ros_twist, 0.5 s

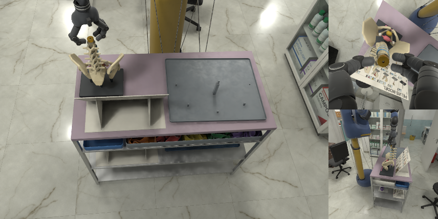R 178 -827 1251, -1 1 -100, 19 98 0, 39, tips 0 -32 159, 15 30 160, -15 30 160. Base. Camera 1013 -1221 2159, -34 38 -86, 67 74 6

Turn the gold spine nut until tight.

twist: {linear: {x: -0.003, y: 0.001, z: 0.003}, angular: {x: 0.01, y: -0.01, z: 1.83}}
gripper: {position: 0.039}
thumb: {thumb_x: 0.000, thumb_y: 0.000, thumb_z: 0.000}
index: {index_x: 0.000, index_y: 0.000, index_z: 0.000}
middle: {middle_x: 0.000, middle_y: 0.000, middle_z: 0.000}
cmd_vel: {linear: {x: 0.000, y: 0.000}, angular: {z: 0.000}}
